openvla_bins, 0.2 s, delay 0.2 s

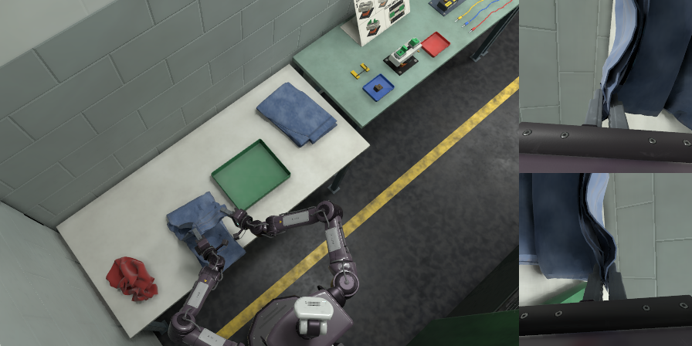R -174 182 2087, -81 -35 47, -21 -57 -80, 7. L -301 277 2041, -53 -62 58, 20 57 79, 7. Base. Camera 2206, 1 -36 -93

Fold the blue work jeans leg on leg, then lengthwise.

134 139 134 129 127 128 12 135 139 134 130 127 128 12 128 128 128
